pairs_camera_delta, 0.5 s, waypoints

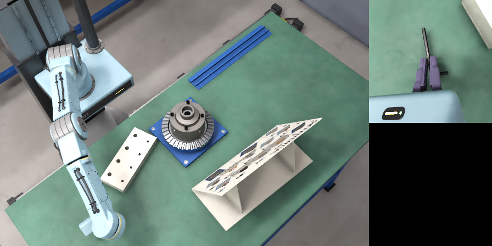R -300 311 1478, -35 -1 94, 78 -56 29, 6. Base. Camera 1453, -4 -49 -87

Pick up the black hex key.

position x=+23 y=-58 z=-50 rotation rx=-20.3 ry=+14.3 rz=-11.1 grip=-6 | base forward=+0 left=+0 turn_left=+0.0
